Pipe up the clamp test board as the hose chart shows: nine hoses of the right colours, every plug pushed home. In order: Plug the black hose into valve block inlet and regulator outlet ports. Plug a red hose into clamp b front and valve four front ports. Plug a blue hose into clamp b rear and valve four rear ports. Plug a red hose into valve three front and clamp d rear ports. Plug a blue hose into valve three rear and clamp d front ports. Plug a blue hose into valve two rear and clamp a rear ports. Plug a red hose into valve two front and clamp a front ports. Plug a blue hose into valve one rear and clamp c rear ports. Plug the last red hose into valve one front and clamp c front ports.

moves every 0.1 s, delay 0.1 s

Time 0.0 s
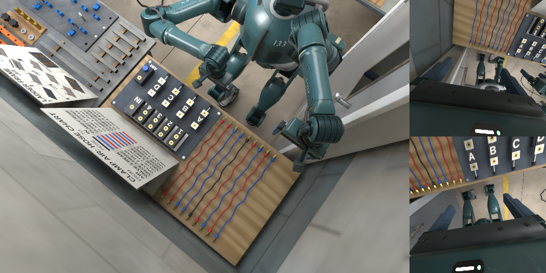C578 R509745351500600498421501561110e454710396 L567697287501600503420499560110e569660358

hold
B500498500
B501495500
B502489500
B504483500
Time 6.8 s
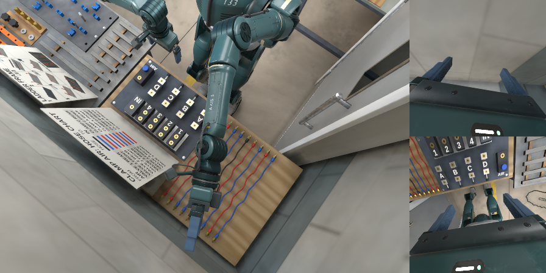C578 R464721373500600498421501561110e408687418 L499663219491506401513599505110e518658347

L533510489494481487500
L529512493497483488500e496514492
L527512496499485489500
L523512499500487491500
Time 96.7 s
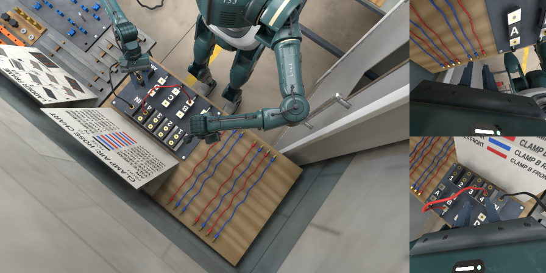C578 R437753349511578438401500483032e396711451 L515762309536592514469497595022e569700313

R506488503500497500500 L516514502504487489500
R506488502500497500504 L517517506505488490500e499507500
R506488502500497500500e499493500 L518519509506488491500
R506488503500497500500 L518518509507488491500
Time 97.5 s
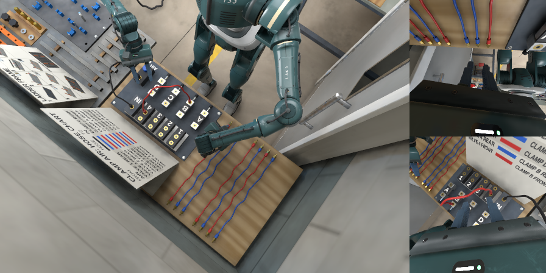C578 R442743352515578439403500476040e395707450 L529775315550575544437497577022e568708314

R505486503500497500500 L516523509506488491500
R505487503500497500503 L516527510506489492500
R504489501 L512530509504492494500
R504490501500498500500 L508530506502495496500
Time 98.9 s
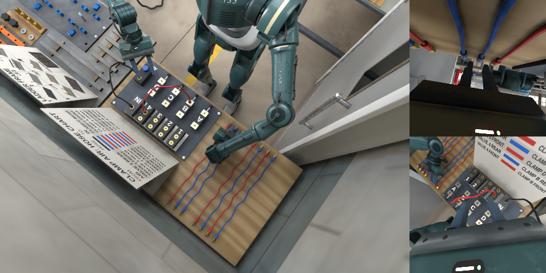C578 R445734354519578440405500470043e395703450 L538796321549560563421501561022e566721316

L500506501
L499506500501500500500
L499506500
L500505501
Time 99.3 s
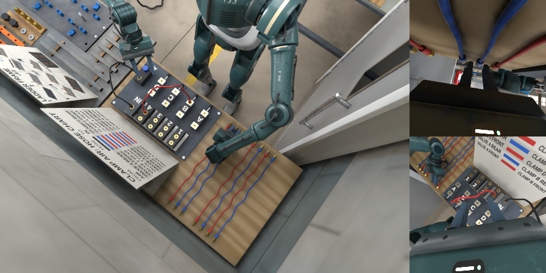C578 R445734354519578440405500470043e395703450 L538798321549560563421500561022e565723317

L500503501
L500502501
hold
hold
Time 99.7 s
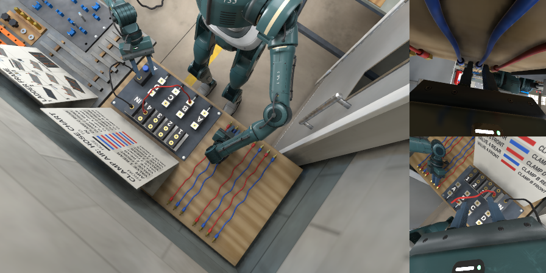C578 R445734354519578440405500470043e395703450 L538800321549560563421500561022e564724317

L500500500500500500478
hold
hold
hold
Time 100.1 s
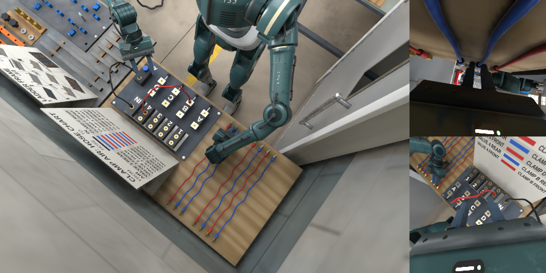C578 R445734354519578440405500470043e395703450 L538800321549560563421500561014e564724317

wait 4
L500498499
L499496499
L498491498499500501500
L498487497
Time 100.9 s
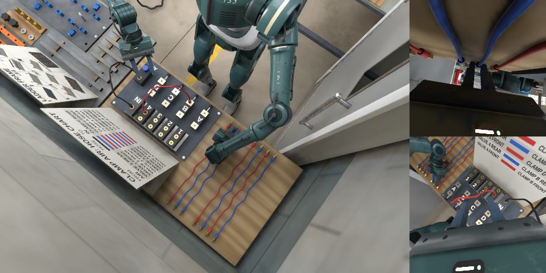C578 R445734354519578440405500470043e395703450 L538799321549560563421500561014e564724317

L497483495499500501500
L495481494498500501500
L493478492497500502500e504484496
L492475490496500503500
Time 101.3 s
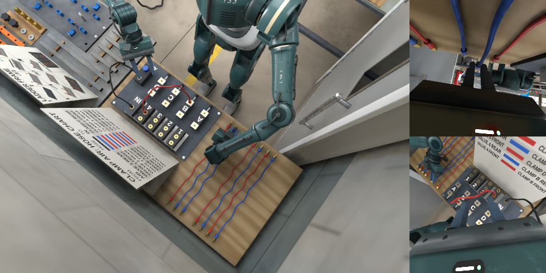C578 R445734354519578440405500470043e395703450 L536791319548563561421500561014e567718315

L489471487495500504500
L486468484494500505500
L484465482493500506500
L484464481492500506500
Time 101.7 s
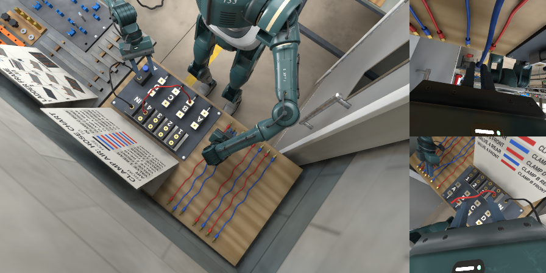C578 R445734354519578440405500470043e395703450 L531778313544570556421500561014e568710314

L484463480492500507500
L484464478491500507500e500477498
Re500498501 L482464477491500507500
L480462476490500508500e495479500
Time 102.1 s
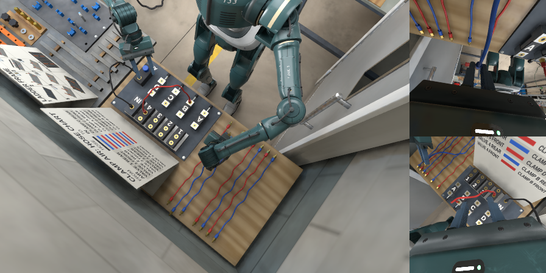C578 R445734354519578440405500470043e395704450 L526765305537580548421500561014e569703313

Re500496502 L480462477490500508500
L483464480491500507500e496485500
Re500496501 L483460479491500507500
L487463481491500507500e496484502
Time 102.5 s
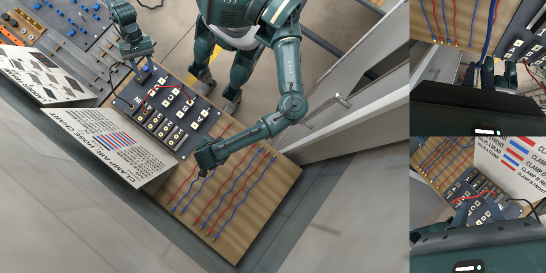C578 R445734353519578440405500470043e395702450 L517748295528589535421500561014e566694313

L487461483491500507500e496474504
L486458484491500507500
L487459485492500506500
L487458485492500507500
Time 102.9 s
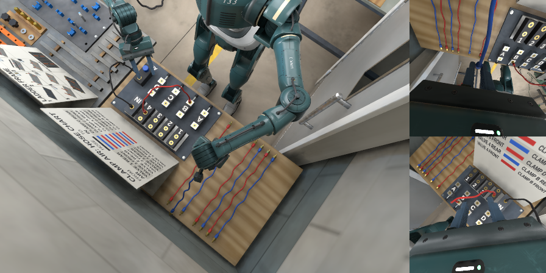C578 R445734354519578440405500470043e395703450 L512732287519595523421501561014e564685315

L489458488492501507500e496478505
L492457491491502507500
L494456496491503507500
L494456499492504507500
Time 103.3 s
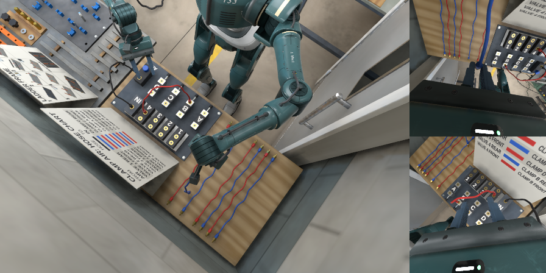C578 R445734354519578440405500470043e395703450 L507714282509599511422501562014e562677317

L495457503492505507500
L496457506492506508500
L497460511493507508500e512483507
L496462516493508509500
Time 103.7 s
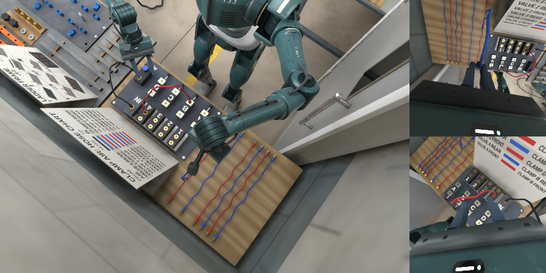C578 R445734354519578440405500470043e395703450 L505696282499600498426500568014e564670319

L495465519493509509500
L494467521494510509500
L493471524494512508500
L492475527495512508500
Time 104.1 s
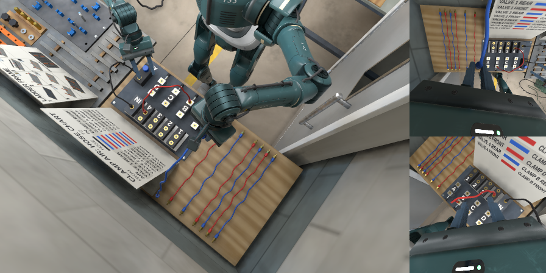C578 R445734354519578440405500470043e395703450 L503681290486598489436499577014e570664322

L491478529495512509500
L490480530496512509500
L490482532496513509500e509496504
L490483533497513509500
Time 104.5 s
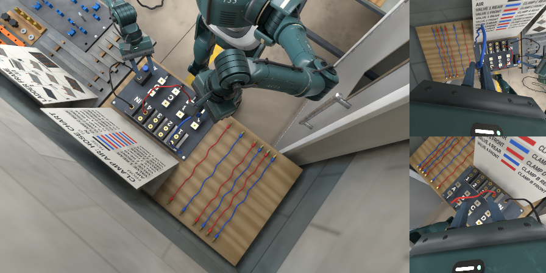C578 R445734354519578440405500470043e395703450 L498671301471595485451499587014e573663323

L490485534497513509500
L488488534498513508500
L488489533498513508500
L488489532498512508500
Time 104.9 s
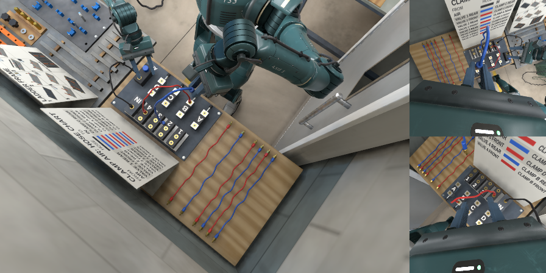C578 R445734354519578440405500470043e395703450 L493665315457589487468499595014e576662324

L491489529498511507500
L493490526498510506500e502497502
L493493522498508506500
L494495518499507505500
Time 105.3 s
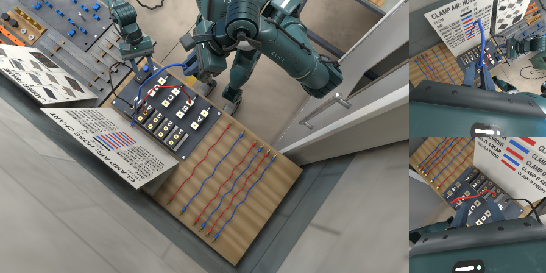C578 R445734354519578440405500470043e395703450 L488660327447584492485500599014e575661324

L495496514499506504500
R500500500 L496497511499504503500
L497498508499503502500
L499499505500502501500
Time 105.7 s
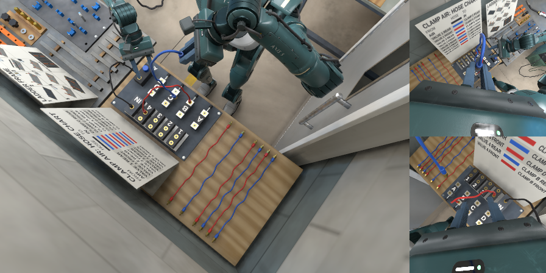C578 R445734354519578440405500470043e395703450 L486658334441580495493501600014e575661324

hold
hold
hold
hold
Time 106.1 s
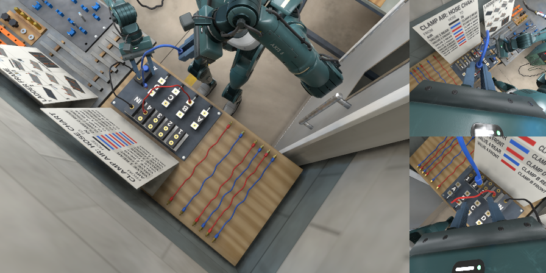C578 R445734354519578440405500470043e395703450 L485658335440580496495501600014e575661324

hold
hold
hold
L500499500
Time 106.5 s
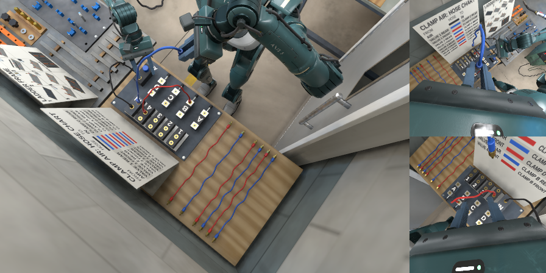C578 R445734354519578440405500470043e395703450 L485658335440580496495501600014e575661324

hold
hold
hold
hold
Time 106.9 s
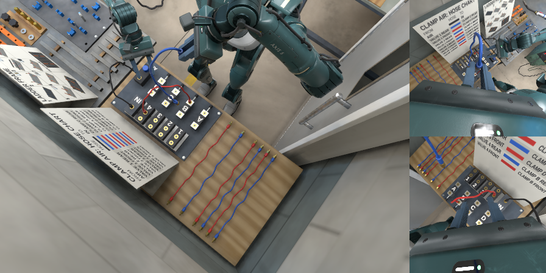C578 R445734354519578440405500470043e395703450 L485658335440580496495501600014e575661324

hold
hold
hold
hold
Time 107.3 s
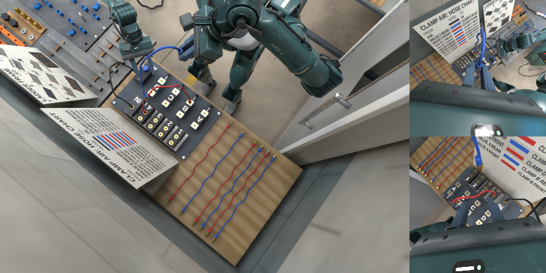C578 R445734354519578440405500470043e395703450 L485658335440580496495501600014e575661324

hold
hold
hold
hold
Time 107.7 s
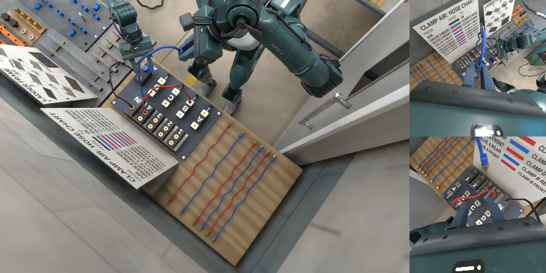C578 R445734354519578440405500470043e395703450 L485658335440580496495501600014e575661324

hold
hold
hold
hold
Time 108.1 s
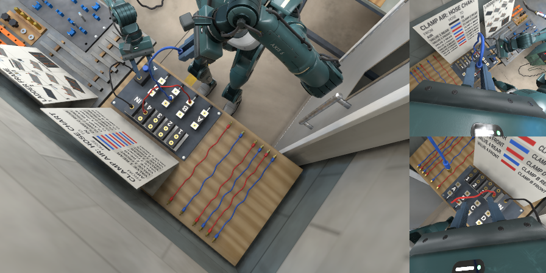C578 R445734354519578440405500470043e395703450 L485658335440580496495501600014e575661324

hold
hold
hold
hold
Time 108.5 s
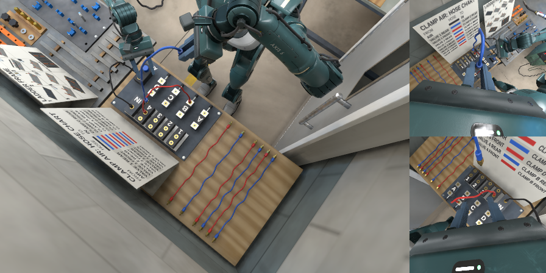C578 R445734354519578440405500470043e395703450 L485658335440580496495501600014e575661324

hold
hold
hold
hold
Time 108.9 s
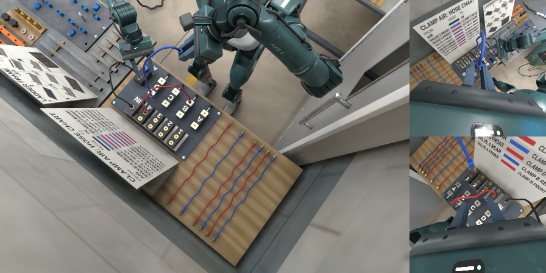C578 R445734354519578440405500470043e395703450 L485658335440580496495501600014e575661324

hold
hold
hold
hold
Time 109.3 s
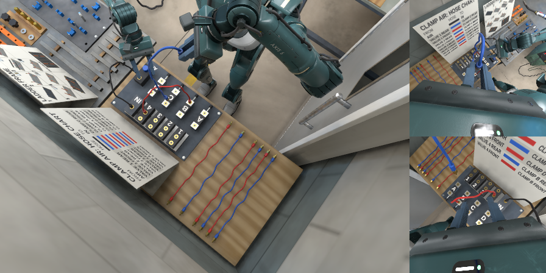C578 R445734354519578440405500470043e395703450 L485658335440580496495501600014e575661324

hold
hold
hold
hold
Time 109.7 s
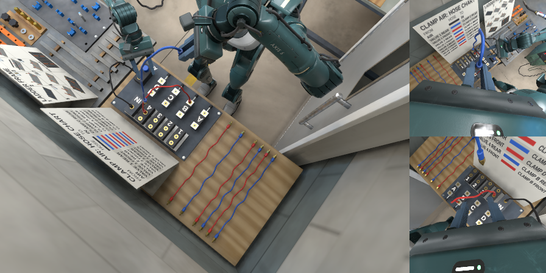C578 R445734354519578440405500470043e395703450 L485658335440580496495501600014e575661324

hold
hold
hold
hold
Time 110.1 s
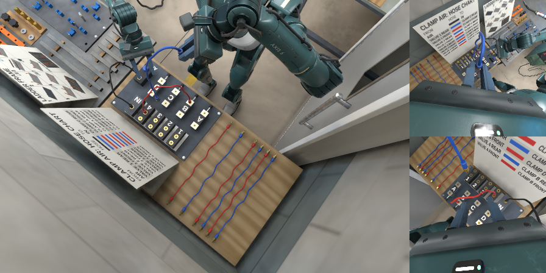C578 R445734354519578440405500470043e395703450 L485658335440580496495501600014e575661324

hold
hold
hold
hold
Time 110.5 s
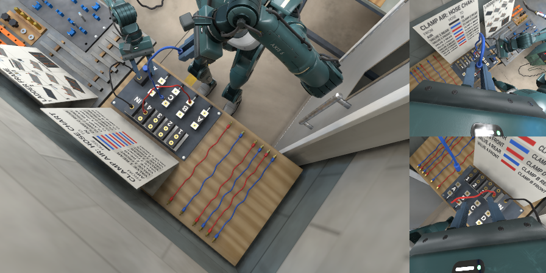C578 R445734354519578440405500470043e395703450 L485658335440580496495501600014e575661324

hold
hold
hold
hold
